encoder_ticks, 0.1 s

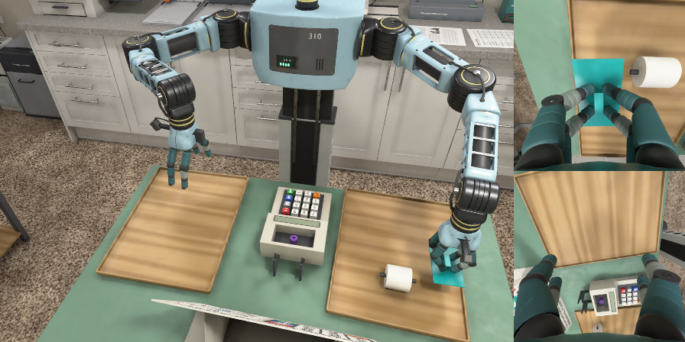R joints 87 50 -81 97 89 -97 -125, 497 -225 236, 0 0 -100, -99 13 0, 112, tips 19 -66 131, 19 66 131, -19 66 131, -19 -66 131. L joints 81 52 -96 59 -88 75 -83, 557 430 97, 0 0 -100, 0 -100 0, 7, tips 19 10 131, 19 -13 130, -19 -13 131, -19 13 131. Torso joints 801. Base. Camera 1225 159 909, -73 -20 -66, -24 97 -4
3039,2615,1123,3156,3059,947,626,112,19,-66,131,19,66,131,-19,66,131,-19,-66,131,2967,2642,951,2717,1049,2902,1101,7,19,10,131,19,-13,130,-19,-13,131,-19,13,131,801,0,0,2048

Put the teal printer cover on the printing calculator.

3039,2615,1123,3155,3058,947,626,112,19,-66,131,19,66,131,-19,66,131,-19,-66,131,2978,2647,954,2722,1050,2917,1101,0,18,8,130,19,-8,128,-19,-6,128,-19,5,128,801,0,0,2048
